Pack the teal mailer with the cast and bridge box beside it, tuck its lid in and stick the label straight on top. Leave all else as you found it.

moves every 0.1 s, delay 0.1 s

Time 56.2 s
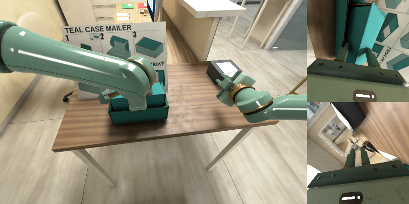C548 R571587361498530595458586472017e628540274 L485591335492583555488444582051e423519292 E492548

R554501510498492470500e513501471 L502493487480500497500
R550500508498492473500 L502497490483500497500
R531499504499495483500 L501500495490500498500
R511499501
hold
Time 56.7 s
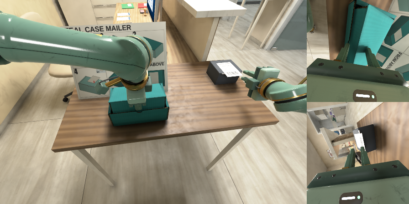C548 R596588366501534594505594466017e634541260 L486589330496595531486469594050e422519291 E492548

hold
R499500499500500500517 L501507497498500500524
R499502501 L501513496496499500500
R500512511500501500500 L501514497496499500500
R500522520 L501513497
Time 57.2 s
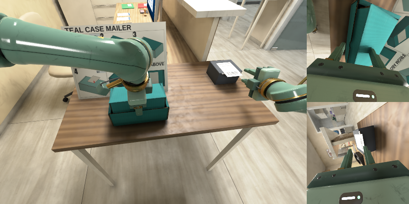C548 R596588366501533594506594467033e634541260 L486591330496596529486471595074e422520292 E492548

R498522524 L501514498
R496514525 L501513498499500499500
R495506524 L500511499
R495502522 L499510499
R497500513 L499508499
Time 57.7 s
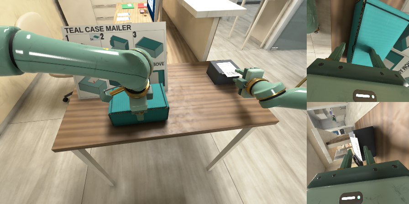C548 R595597379502533594506594467034e628542274 L487598328497597526485474595074e423524293 E492548

R499499504 L500505500
hold
hold
hold
hold
R500498500500500500466 L497486500498500498500
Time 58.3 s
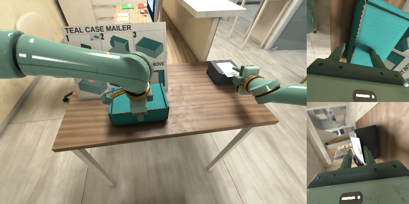C548 R594597383502533594506594466034e626542277 L487599329497596527485473595074e423525293 E492548

R500496500 L492469503497501495500
R499495499 L480468509496502489500
R499496499 L469479515494502483500
R499493500 L463487518493503479500
R500487502 L462488519494503478500
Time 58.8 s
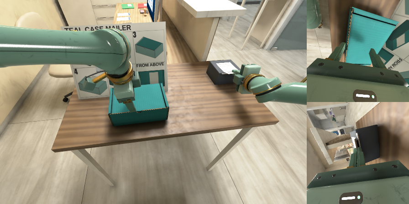C548 R594595383502534594506594466000e626542277 L479588332512597521483481597074e409525288 E492548

R500481503 L462488519494503479500
R500476505 L464489518494503480500
R499473505 L478494511497502487500
R499471504 L493498504
R501472500
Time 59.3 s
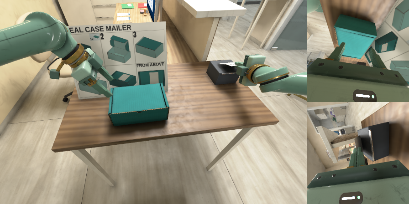C548 R594585385502534594506594466000e627538275 L461583341546588510485497599074e391537278 E492548

R501476497 L501499499
R500486497
R500495498
hold
hold
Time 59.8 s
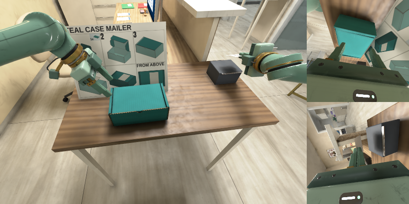C548 R594575384502534594506594466000e629536273 L461583342547588510485497599074e391537279 E492548

hold
R481498490
R462497481
R453496478500501500500
R452497480
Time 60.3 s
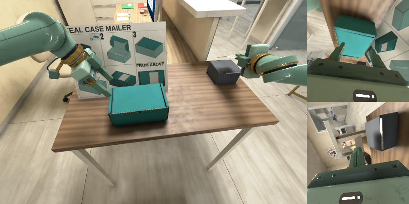C548 R586575380502534594506594466000e628536274 L461583341546588510485497599074e391537278 E492548

R451499479
R450499478e484496523
R450499477e480495526
R450497478e475496529
R452498478e471498530
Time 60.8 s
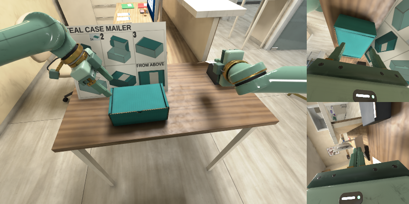C548 R560574369502534594506594466000e620534285 L461583342546588510485497599074e391537279 E492548

R453498479e467500530
R453498478e465502529
R452499477e459503529
R452501477e454505528
R451500477e451508526
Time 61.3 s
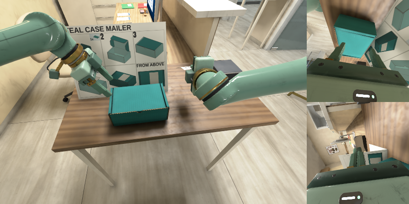C548 R534573357503534594505594466000e602535301 L461583342546588510485497599074e391537279 E492548

R452500478e449510522
R452500479e448510518
R452499478e445509513
R452499477500501500500e444508509
R452499477e441496505
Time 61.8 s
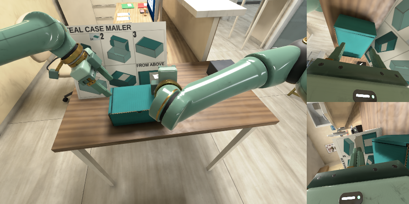C548 R508574345503534594505594466000e574539312 L461583341546588510485497599074e391537278 E492548

R454501479e440479500
R465507486e452477496
R479511492e469487495
R491509497e485495497
hold
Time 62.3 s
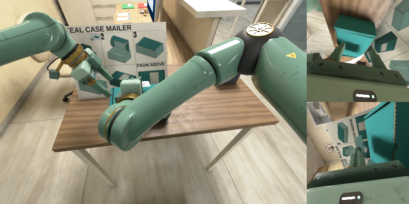C548 R487577336504533594505594466000e547533312 L461583342547588510485497599074e391537279 E492548

hold
hold
hold
R501505503500499500500 L500500500500500500466
R501510507
